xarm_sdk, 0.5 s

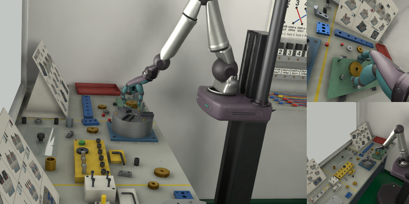R 441 -119 64, 0 0 -100, 87 -50 0, 52, tips 15 14 125, 24 81 125, 7 81 125, -10 43 56, -22 42 50. Base. Camera 830 1627 631, -26 -92 -30, -97 23 11
arm.set_servo_cartesian([441.1, -118.9, 63.6, -180.0, -0.2, 60.0])
arm.set_gripper_position(461)
arm.move_thumb(15.3, 14.0, 124.6)
arm.move_index(23.7, 81.4, 125.2)
arm.move_middle(6.6, 80.8, 124.8)
arm.move_ring(-10.2, 42.9, 56.0)
arm.move_little(-21.9, 42.0, 50.5)
base.move(0.0, 0.0, 0.0)

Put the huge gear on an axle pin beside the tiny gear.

arm.set_servo_cartesian([441.5, -118.5, 52.2, -180.0, -0.3, 60.1])
arm.set_gripper_position(331)
arm.move_thumb(15.8, 30.9, 122.3)
arm.move_index(23.3, 74.2, 124.6)
arm.move_middle(6.1, 71.0, 122.7)
arm.move_ring(-10.4, 43.2, 55.9)
arm.move_little(-21.2, 41.2, 51.2)
